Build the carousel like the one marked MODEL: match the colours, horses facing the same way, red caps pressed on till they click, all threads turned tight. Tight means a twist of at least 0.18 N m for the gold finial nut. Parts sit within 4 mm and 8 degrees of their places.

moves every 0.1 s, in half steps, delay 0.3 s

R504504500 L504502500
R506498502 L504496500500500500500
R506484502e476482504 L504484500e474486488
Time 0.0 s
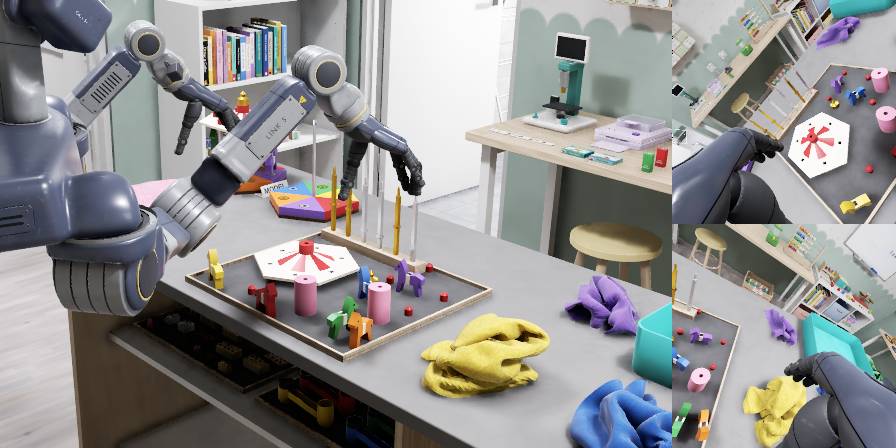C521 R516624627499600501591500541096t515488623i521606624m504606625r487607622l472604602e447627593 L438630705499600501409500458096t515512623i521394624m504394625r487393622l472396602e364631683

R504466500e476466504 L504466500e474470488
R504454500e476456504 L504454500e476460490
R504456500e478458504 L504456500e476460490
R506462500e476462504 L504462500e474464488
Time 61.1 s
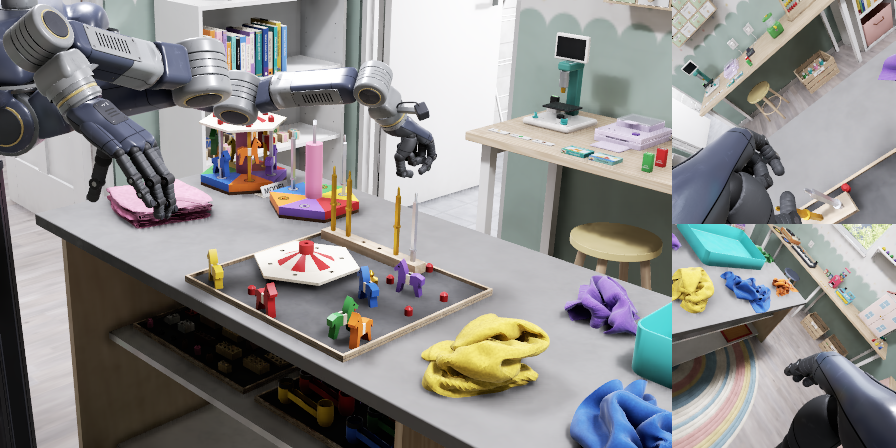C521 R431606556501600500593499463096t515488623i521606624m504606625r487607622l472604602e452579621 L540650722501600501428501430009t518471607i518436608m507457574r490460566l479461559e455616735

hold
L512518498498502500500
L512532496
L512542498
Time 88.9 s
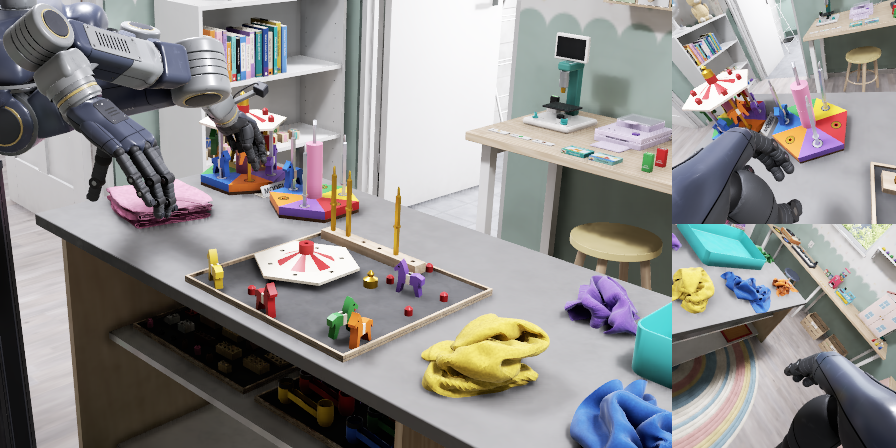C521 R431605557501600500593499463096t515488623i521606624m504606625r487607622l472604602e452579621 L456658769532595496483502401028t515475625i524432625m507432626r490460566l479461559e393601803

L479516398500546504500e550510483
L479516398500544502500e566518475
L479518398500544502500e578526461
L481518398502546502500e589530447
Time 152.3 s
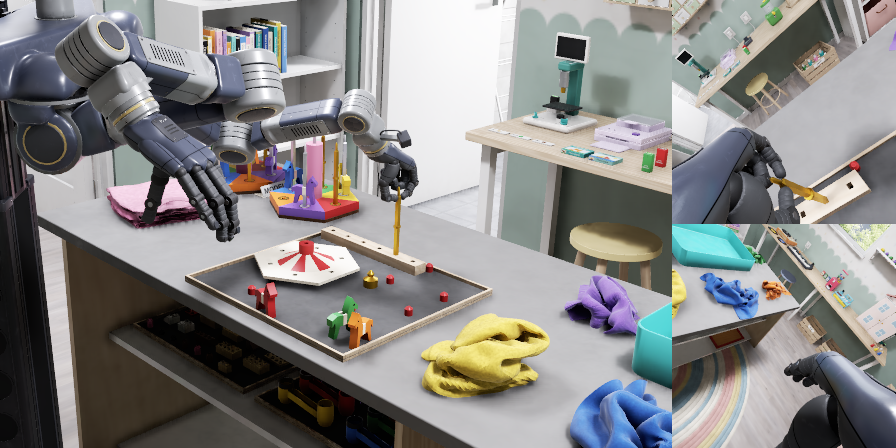C521 R453605537502600500593498463096t515488623i521606624m504606625r487607622l472604602e473579601 L532666730500600500429500430003t518466606i519440608m507456574r491460566l479461559e452639747

Lt500501500i500501499
Lt500499499i500502498m500500499r499500499l500500499
Lt501498498i501503497m500500497r500500497l500500497
Lt501496498i501504498
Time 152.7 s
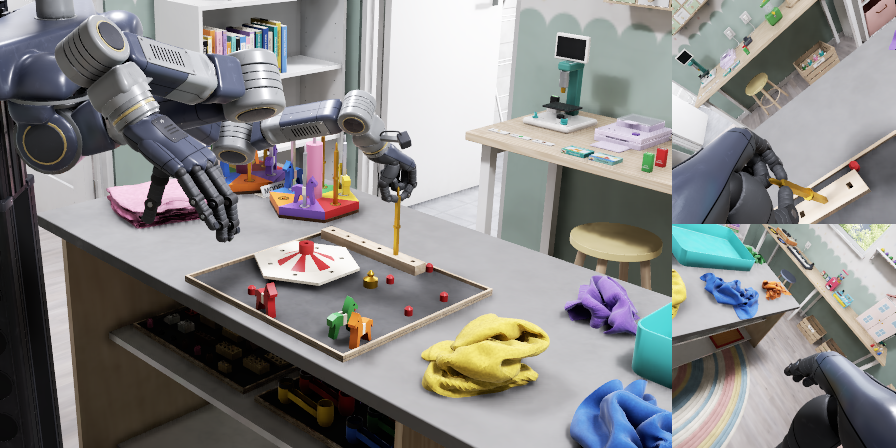C521 R453605537502600500593498463096t515488623i521606624m504606625r487607622l472604602e473579601 L532666730500600500429499430000t518465606i519445609m507456574r491460566l479461559e452639747

L504500500m500500497r500500497
L504480500t500496499m500500497r500500497l501499498
L504454502i500503499m500500497l501499498
L500430506500502500500m500500497r500500497l501499498
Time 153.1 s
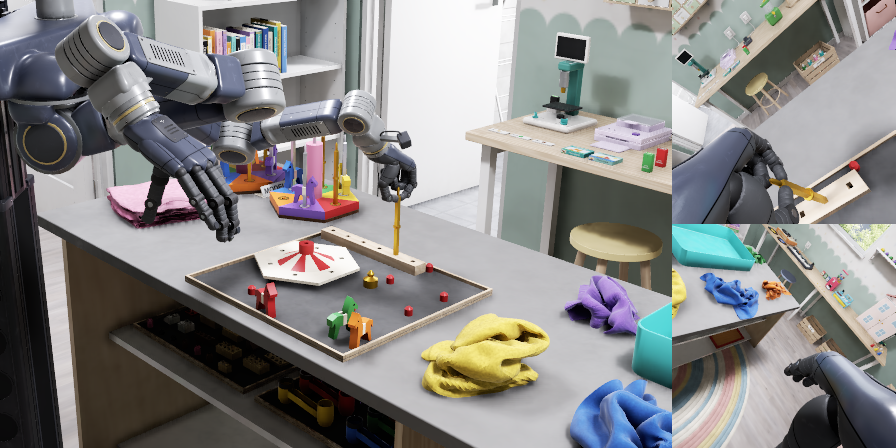C521 R453605537502600500593498463096t515488623i521606624m504606625r487607622l472604602e473579601 L532666730500600500428499430000t518465606i519445607m507456571r491460563l479461557e452639747

L494416516500504500500m500500497l500500498e498468534
L478422540500506500500e477474550
L459438562502510500500i501504498m500500497r499499498l500499499e451488559
L451450575502514500500e435498563
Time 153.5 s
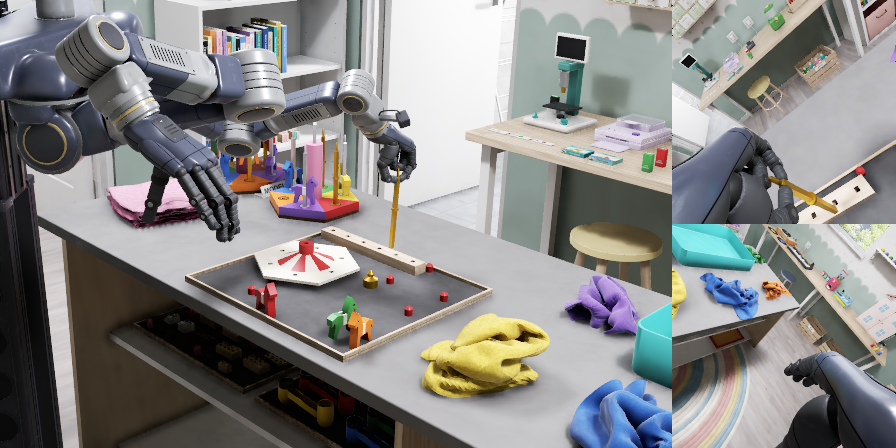C521 R453605537502600500593498463096t515488623i521606624m504606625r487607622l472604602e473579601 L531653731500600500428500431000t518464606i519445608m507456568r491460560l479460554e454636748

L447454579500514500500e429500561
L447456579500514498500e427500555
L449456579502514498500r500498499l500500499e425496551
L447456579502514500500e427494547
